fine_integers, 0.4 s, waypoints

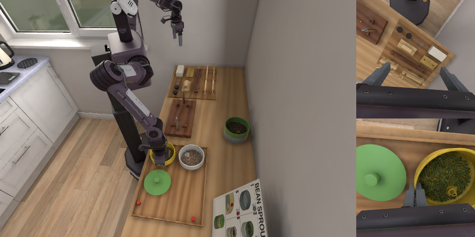R 45 -558 43, 0 0 -100, 33 94 0, 2. L 383 107 373, 0 0 -100, 0 100 0, 110. Base. Camera 10 -1100 956, 18 66 -73, 94 -33 -7
4488,-55797,4294,-5224,-30972,29,238,38326,10736,37254,-5,-31398,-37,11000,0,0,0

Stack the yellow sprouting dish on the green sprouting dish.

4975,-56107,8919,-5227,-30988,-8,0,38324,10758,37254,-4,-31410,-20,11000,9,10,3
